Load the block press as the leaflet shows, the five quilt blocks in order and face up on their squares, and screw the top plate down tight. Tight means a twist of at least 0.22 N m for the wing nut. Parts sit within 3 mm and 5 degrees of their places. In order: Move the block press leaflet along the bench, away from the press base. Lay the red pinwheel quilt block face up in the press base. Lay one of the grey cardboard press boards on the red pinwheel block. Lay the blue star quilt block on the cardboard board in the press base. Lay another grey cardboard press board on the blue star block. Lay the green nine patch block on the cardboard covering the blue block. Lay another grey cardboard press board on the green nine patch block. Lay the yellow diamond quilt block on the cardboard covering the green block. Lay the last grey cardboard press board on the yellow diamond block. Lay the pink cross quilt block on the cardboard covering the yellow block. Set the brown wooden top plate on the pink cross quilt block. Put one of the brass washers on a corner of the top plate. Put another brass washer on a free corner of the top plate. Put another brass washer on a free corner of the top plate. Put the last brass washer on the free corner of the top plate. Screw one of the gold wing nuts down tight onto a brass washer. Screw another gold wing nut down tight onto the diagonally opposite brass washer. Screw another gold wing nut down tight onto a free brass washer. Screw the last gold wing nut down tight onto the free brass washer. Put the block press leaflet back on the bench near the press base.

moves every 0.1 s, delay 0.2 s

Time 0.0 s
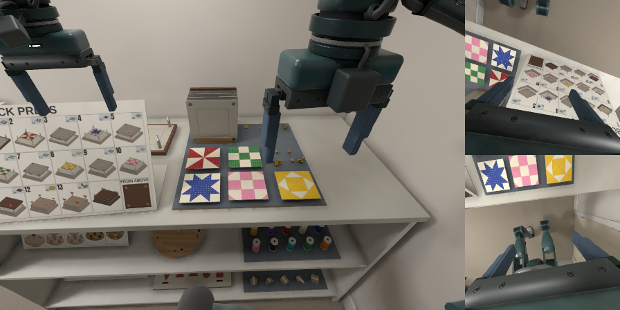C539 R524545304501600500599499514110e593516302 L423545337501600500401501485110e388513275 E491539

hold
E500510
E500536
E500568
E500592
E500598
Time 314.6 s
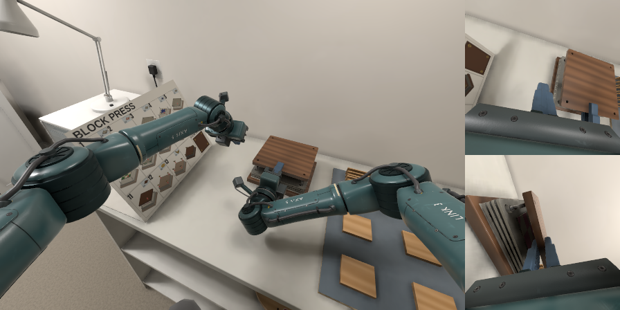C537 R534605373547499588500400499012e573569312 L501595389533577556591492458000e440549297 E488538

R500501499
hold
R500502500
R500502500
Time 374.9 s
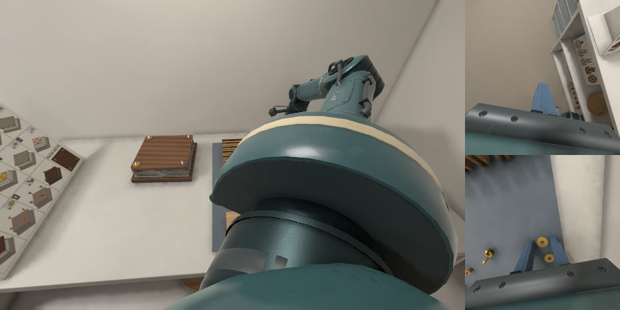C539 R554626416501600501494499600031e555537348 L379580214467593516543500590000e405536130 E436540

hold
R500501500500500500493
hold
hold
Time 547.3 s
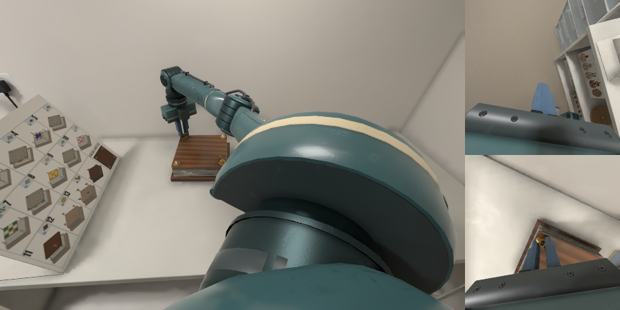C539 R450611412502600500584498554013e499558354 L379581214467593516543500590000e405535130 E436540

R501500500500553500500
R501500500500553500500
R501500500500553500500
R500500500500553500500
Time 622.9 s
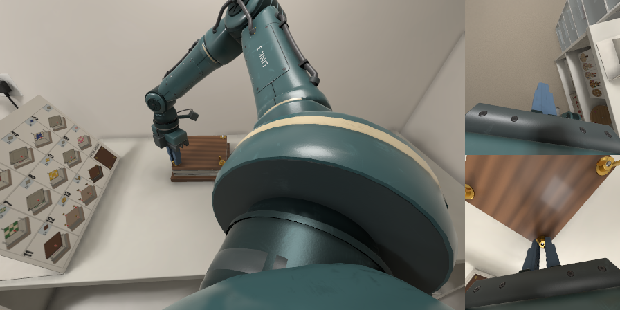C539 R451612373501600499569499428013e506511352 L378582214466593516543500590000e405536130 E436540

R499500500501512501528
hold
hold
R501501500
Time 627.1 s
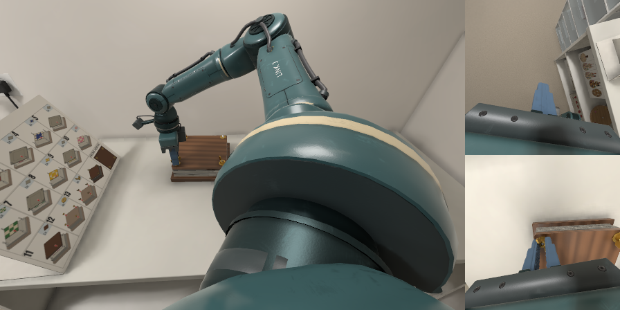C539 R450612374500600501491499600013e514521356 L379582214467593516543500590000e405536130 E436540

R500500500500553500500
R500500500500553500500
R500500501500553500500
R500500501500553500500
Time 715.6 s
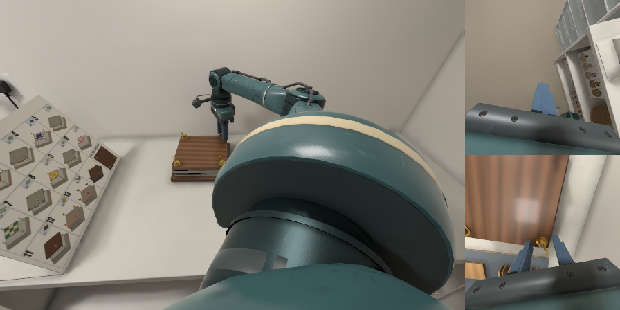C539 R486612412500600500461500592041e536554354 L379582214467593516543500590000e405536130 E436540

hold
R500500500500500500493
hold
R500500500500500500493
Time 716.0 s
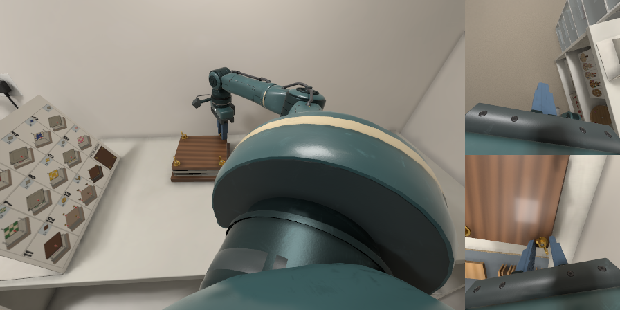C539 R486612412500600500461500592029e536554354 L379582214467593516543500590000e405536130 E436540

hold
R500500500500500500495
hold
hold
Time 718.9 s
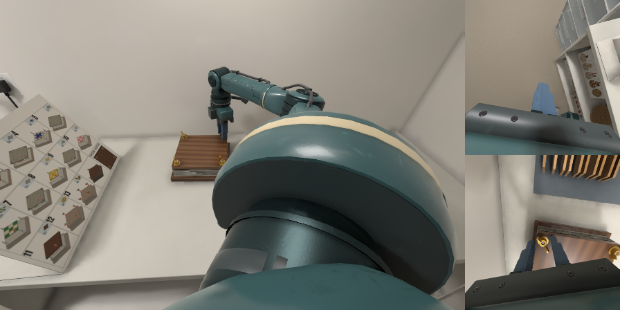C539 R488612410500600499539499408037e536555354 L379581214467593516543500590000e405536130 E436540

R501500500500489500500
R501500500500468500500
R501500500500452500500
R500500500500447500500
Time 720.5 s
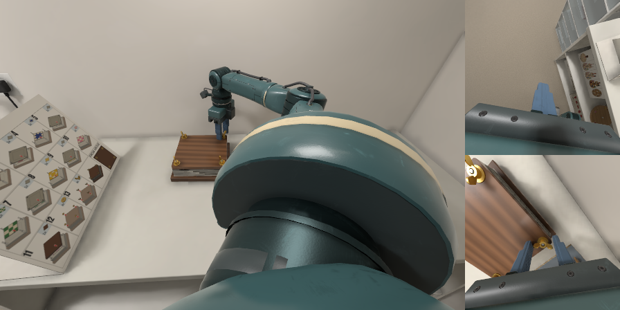C539 R487612412500600501536499593041e536554354 L379581214467593516543500590000e405536130 E436540

R500500500500459500500
R500500500500480500500
hold
hold
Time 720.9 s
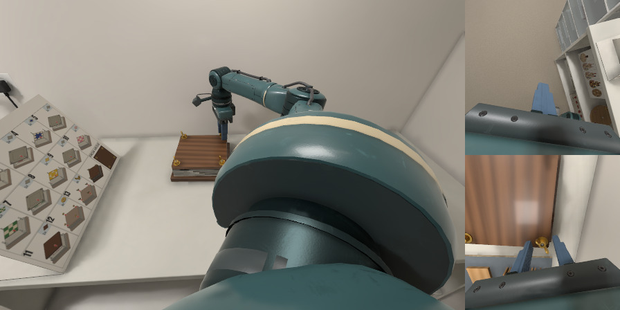C539 R486612412500600500466499594041e536554354 L379581214467593516543500590000e405536130 E436540

R500500500500500500493
hold
hold
R500500500500500500493
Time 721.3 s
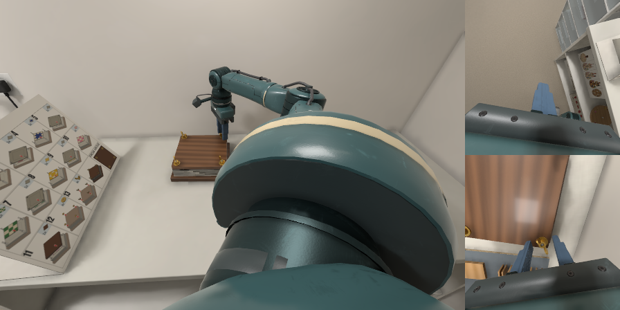C539 R486612412500600500461499592038e536554354 L379581214467593516543500590000e405536130 E436540

hold
R500500500500500500493
hold
R500500500500500500493
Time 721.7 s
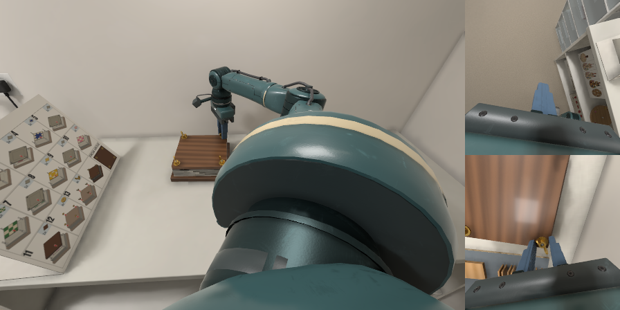C539 R486612412500600500461500592027e536554354 L379581214467593516543500590000e405536130 E436540

hold
R500500501501500500497
hold
R500500501500501500497
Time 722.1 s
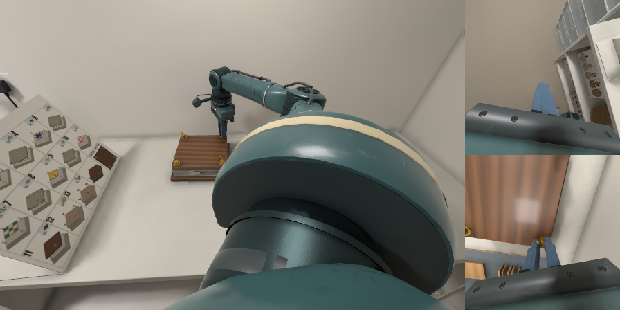C539 R486612412500600500461500592013e536554354 L378581214467593516543500590000e405536130 E436540

R500500501500504500497
R500500500500522500497
R500500500500541500500e501497500
R500500500500551500500
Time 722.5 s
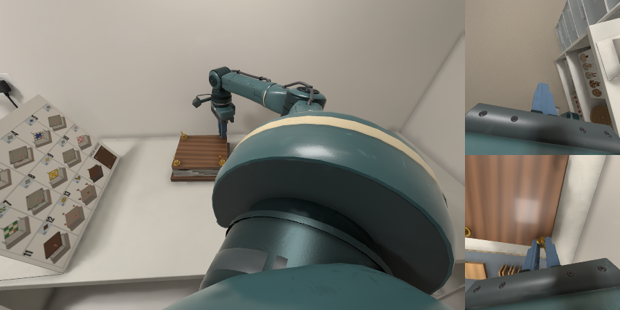C539 R486612412500600500463499593013e536554354 L379581214467593516543500590000e405536130 E436540

R500501500500553500500
R500501500500553500500
R500501500500553500500
R500501499500553500500
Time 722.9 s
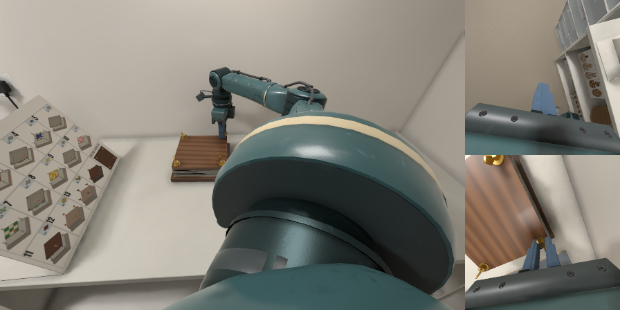C539 R487612412500600501530499595013e536554354 L378582214466593516543500590000e405536130 E436540

R500501499500553500500
R500501499500553500500
R499501499499552500500
R499501499499553500500
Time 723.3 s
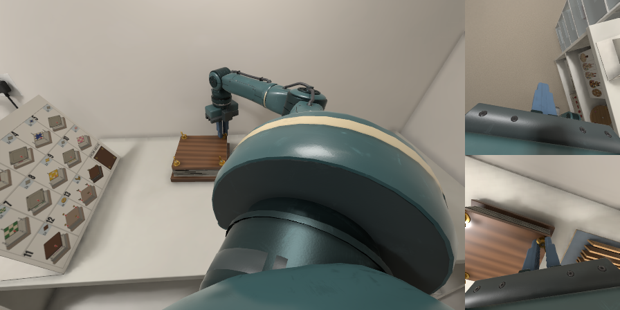C539 R488612412501600501589499546013e537554354 L379582214467593516543500590000e405536130 E436540

R499501499500553500500
R499501499500553501500e501498500
R498501498500552501500
R498500498500553501500
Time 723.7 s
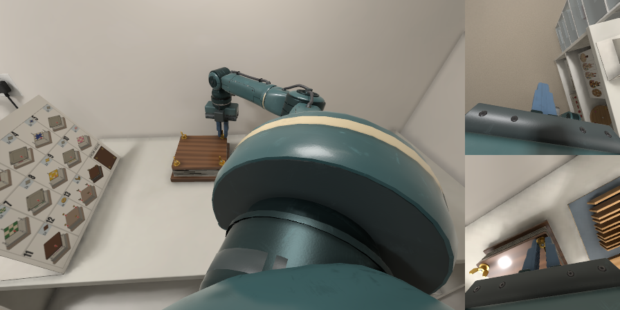C539 R489612412502600500595499470013e536555354 L378582214466593516543500590000e405536130 E436540

R498500499500549501500
R498500499499531501500
R498500499499512501528
hold
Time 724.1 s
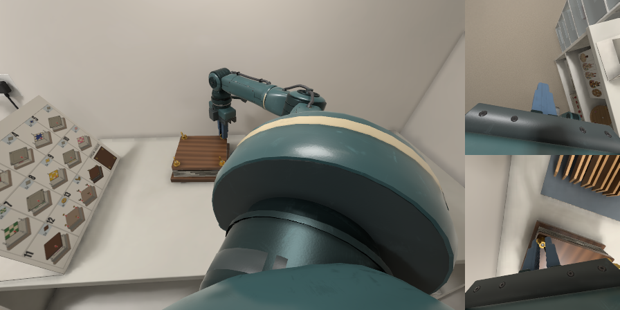C539 R489613410501600500548499412013e536555354 L378582214466593516543500590000e405536130 E436540

hold
hold
hold
hold
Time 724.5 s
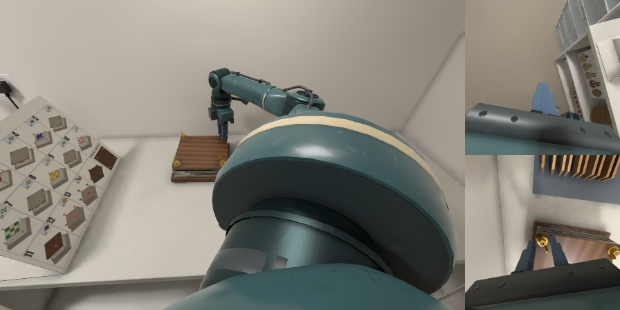C539 R488613410500600499538499408034e536556354 L379582214467593516543500590000e405536130 E436540

R500500500500496500500
R500500500500478500500
R500500500500459500500
R500500500500449500500
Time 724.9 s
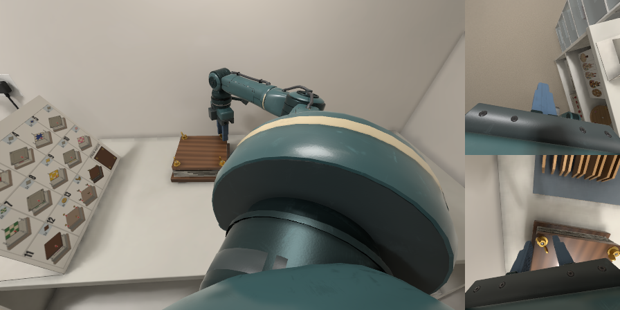C539 R488613410500600499541499409041e536556354 L378582214467593516543500590000e405536130 E436540

R500500500500447500500
R500500500500447500500
R500500500501447500500
R500500500500447500500
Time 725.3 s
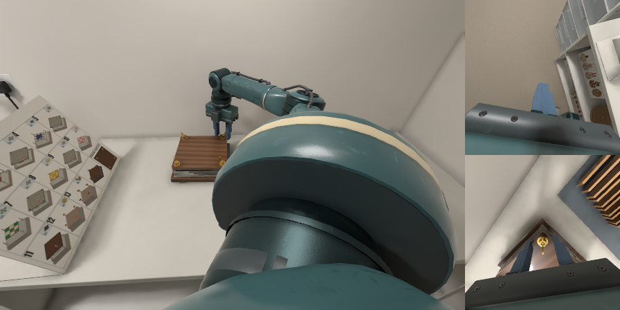C539 R488613411501600499589499455041e536555354 L379582214467593516543500590000e405536130 E436540

R500500500500447500500
R500500500500447500500
R500500500500448500500
R500500500500448500500
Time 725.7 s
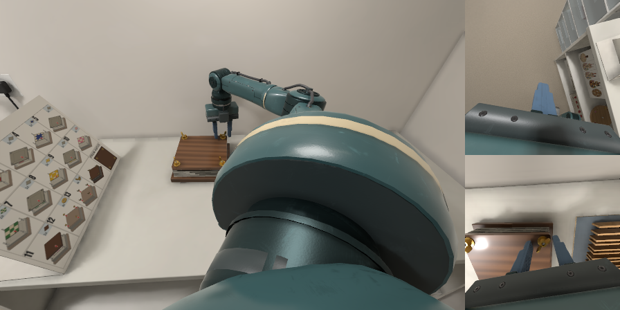C539 R488613412501600500595499532041e536555354 L379582214467593516543500590000e405536130 E436540

R500500500500447500500
R500500500500447500500
R500500500500447500500
R500500500500447500500
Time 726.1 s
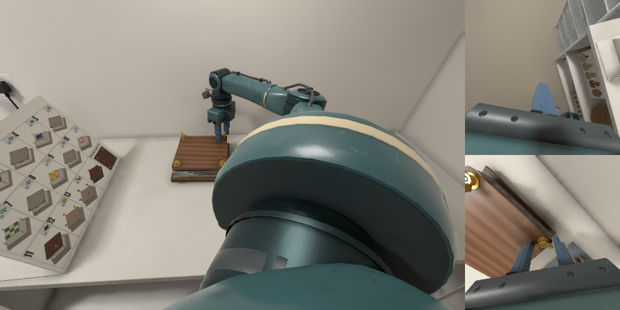C539 R487613412500600501545499589041e536555354 L379582214467593516543500590000e405536130 E436540

R500500500500451500500
R500500500500469500500
R500500500500489500500
hold
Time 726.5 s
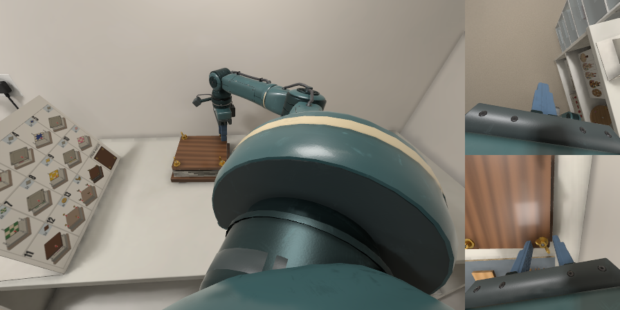C539 R486613412500600500470499595041e536554354 L379582214467593516543500590000e405536130 E436540

hold
R500500500500500500493
hold
hold
R500500500500501500493
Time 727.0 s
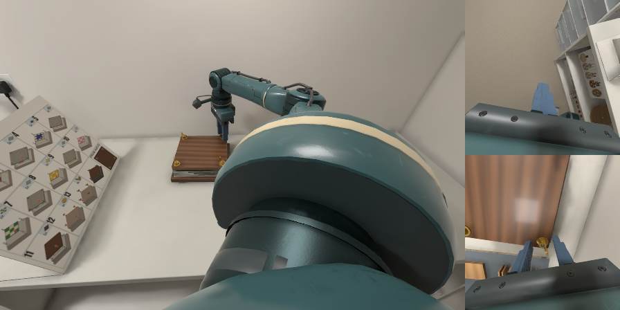C539 R486613411500600500461499592041e536554354 L379582214467593516543500590000e405536130 E436540

hold
R500500500501500500493
hold
R501500500500500500493
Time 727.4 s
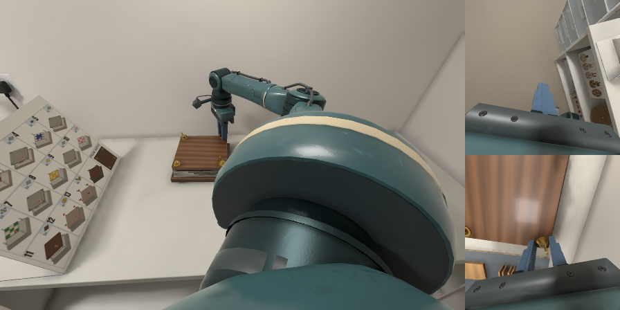C539 R486613412500600500462500592027e536554354 L379582214467593516543500590000e405536130 E436540

hold
R500500500500500500497
hold
R500500500500500500497
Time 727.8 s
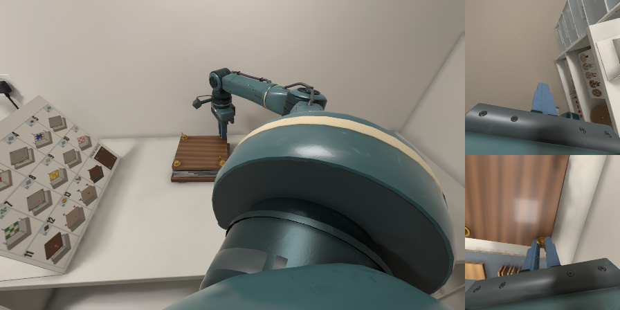C539 R486613412499600501461499592013e537554354 L379582214467593516543500590000e405536130 E436540

R500500500500503500497
R500500500500522500497
R500500500500542500500e500498501
R500500500499551500500
R500500500499553500500
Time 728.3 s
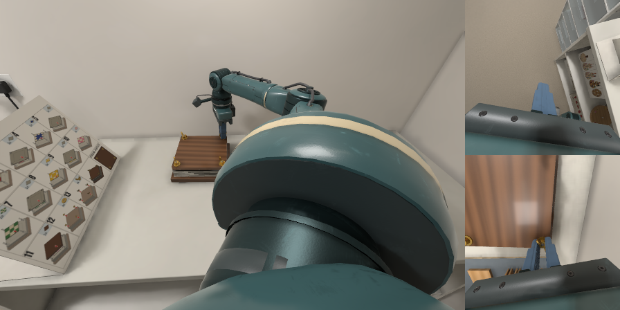C539 R486613412500600501482499598013e537554354 L379582214467593516543500590000e405536130 E436540

R500500500500553500500
R500500499500553500500
R500500499500553500500
R500500499499553500500
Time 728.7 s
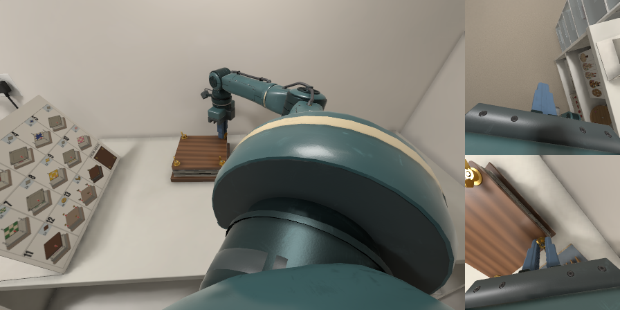C539 R487612412500600501556499583013e536554354 L379582214467593516543500590000e405536130 E436540

R499500499499552500500
R499500498500552500500
R499500498500553500500e501498500
R499500498500553501500
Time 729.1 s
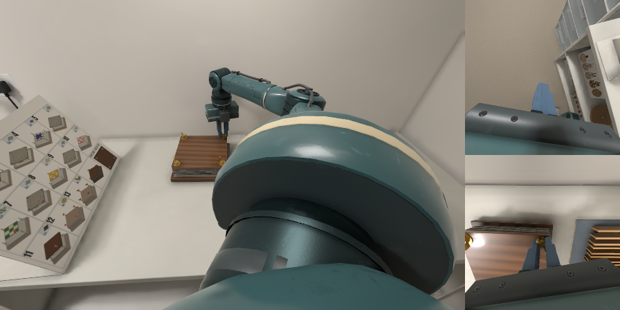C539 R488612412501600500598499519013e536555354 L378582214466593516543500590000e405536130 E436540

R499500498499553501500
R499500498499553501500
R498500499499553501500
R498500499500549500500
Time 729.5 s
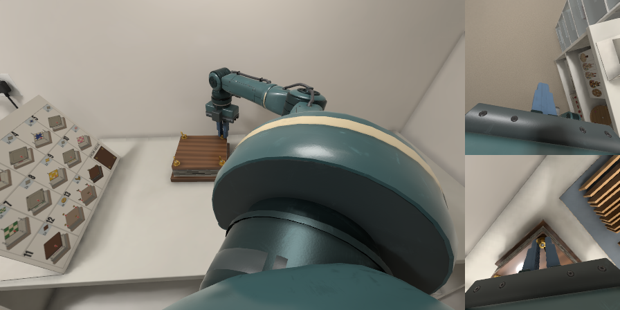C539 R489612411501600500582499443013e536555354 L379582214467593516543500590000e405536130 E436540

R498500499500531500500
R498500499500511501528
hold
hold
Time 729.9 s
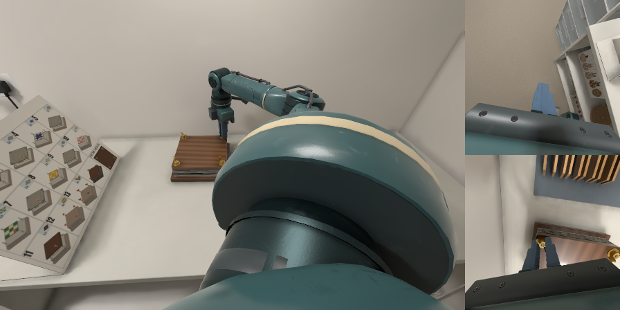C539 R489612410501600499539499408013e536556354 L378582214466593516543500590000e405536130 E436540

hold
hold
hold
R500500500500497500500
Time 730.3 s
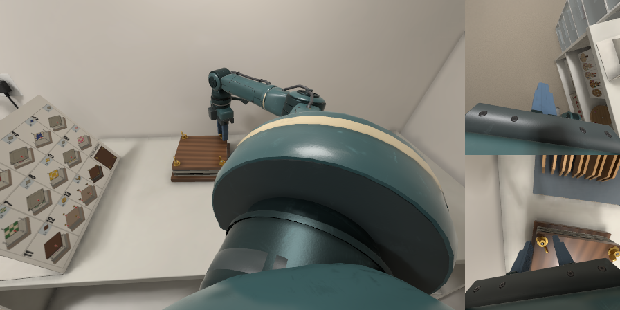C539 R488612410500600499539499408041e536556354 L378582214467593516543500590000e405536130 E436540

R500500500500478500500
R500500500500458500500
R500500500500449500500
R500500501500448500500
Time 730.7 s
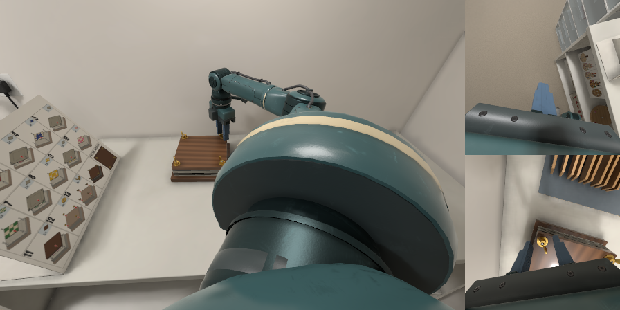C539 R488612410500600499558499419041e536555354 L379582214467593516543500590000e405536130 E436540

R500500501500447500500
R500500500500447500500
R500500500500448500500
R500500500500447500500
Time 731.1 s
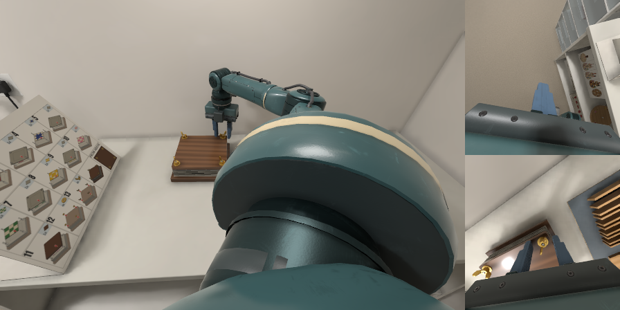C539 R488613412501600500599499483041e536555354 L379582214467593516543500590000e405536130 E436540

R500500500500447500500
R500499500500447500500
R499499500500447500500
R500500500500448500500
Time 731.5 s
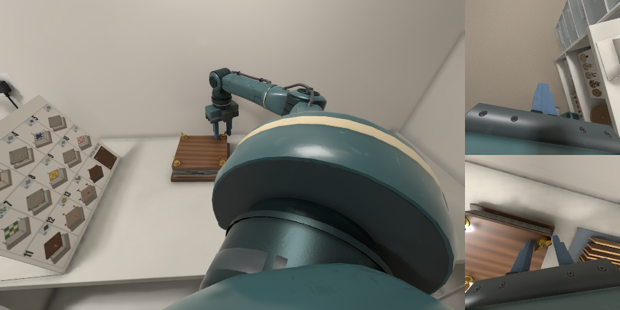C539 R488613412501600500582499558041e536555354 L379582214467593516543500590000e405536130 E436540

R500500500500447500500
R500500500500447500500
R500500500500447500500
R500500500500451500500
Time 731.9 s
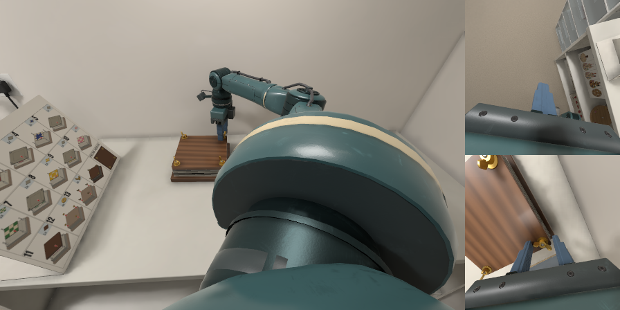C539 R487612412500600501517500599041e536555354 L379582214467593516543500590000e405536130 E436540

R500500500501469500500e502495501
hold
hold
hold
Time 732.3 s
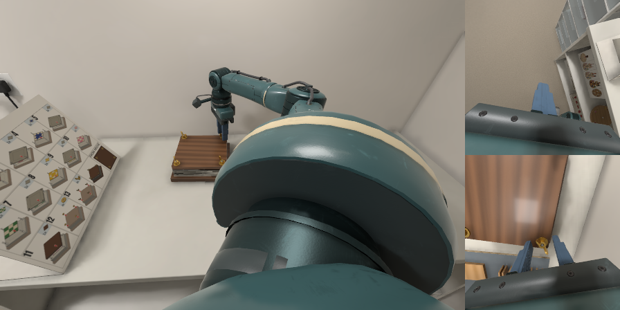C539 R486612412500600501461499592041e536553354 L379582214467593516543500590000e405536130 E436540

R500500500500500500493
hold
R500500500500500500493
R500500500500500500493
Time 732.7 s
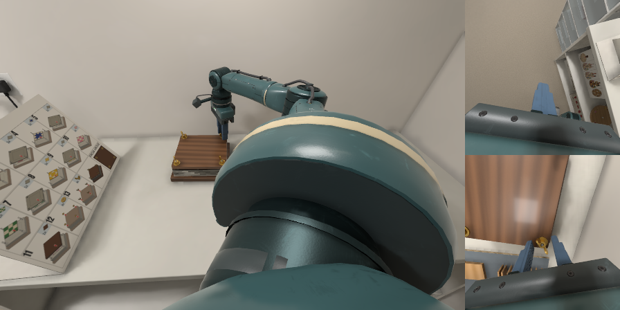C539 R486612412500600501461499592034e537553354 L378581214467593516543500590000e405536130 E436540

R500500500500500500493
R500500500500500500493
R500500500500500500493
R500500500500500500493
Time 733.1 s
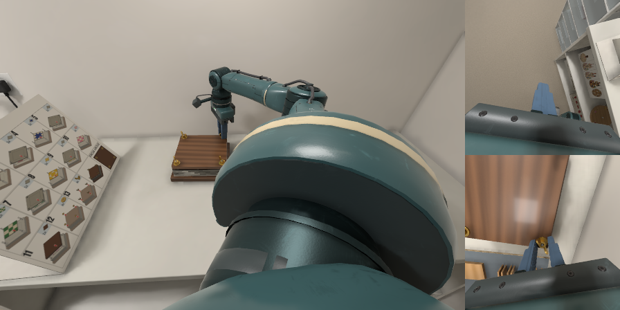C539 R486612412500600501461499592020e537553354 L379581214467593516543500590000e405536130 E436540

R500500500500500500494
hold
R500500500500504500500
R500500501500522500500
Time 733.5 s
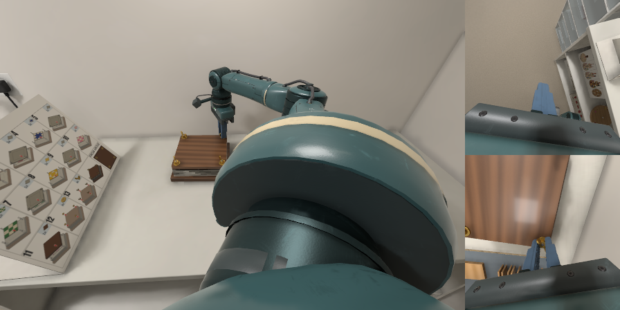C539 R486612412500600501461499592013e537553354 L379581214467593516543500590000e405536130 E436540

R500500500500541500500
R500500500500551500500
R500500500500553500500
R500500500500553500500
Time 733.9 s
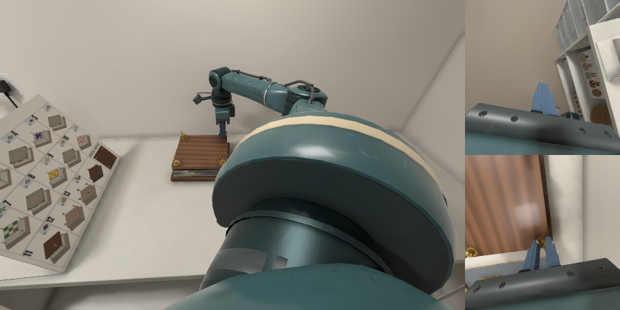C539 R486612412500600501501499600013e537553354 L379581214467593516543500590000e405536130 E436540

R500500499500553500500
R500500499500553500500
R500500499500553501500
R500500499500553501500
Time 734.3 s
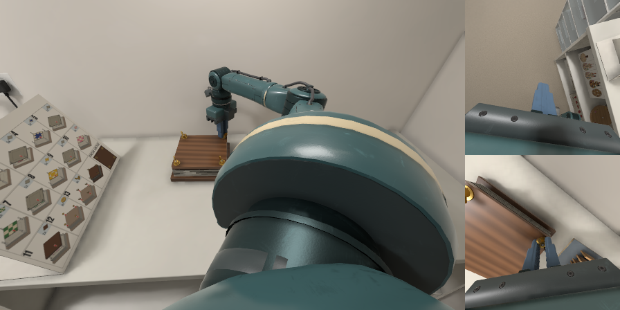C539 R487612412501600501572498570013e537554354 L379581214467593516543500590000e405536130 E436540

R500500499499552500500
R499500499499552500500
R499500499500553500500
R499500499500553501500e500498500
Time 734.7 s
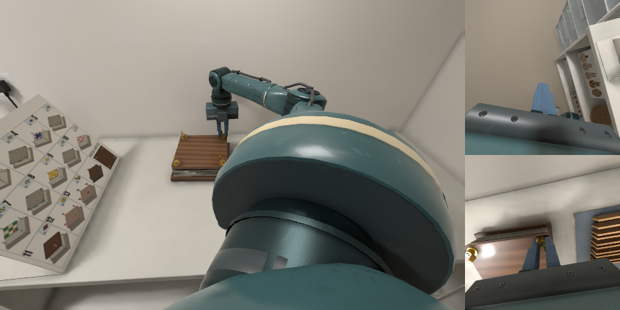C539 R488612412501600500600499499013e536554354 L378581214467593516543500590000e405536130 E436540

R499500499500553501500
R498500499500553501500
R498500499500549501500
R498500499500531501500
